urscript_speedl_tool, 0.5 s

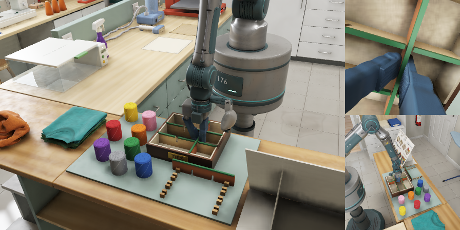R 73 662 876, 0 100 0, 91 0 -42, 4. Base. Camera 703, -2 53 85, 100 4 0

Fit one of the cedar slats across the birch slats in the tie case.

speedl(in_tool([-0.001, 0.000, 0.001, 0.00, 0.00, 0.00]), a=5)
rq_move(202)
set_base([0.000, 0.000, 0.000])
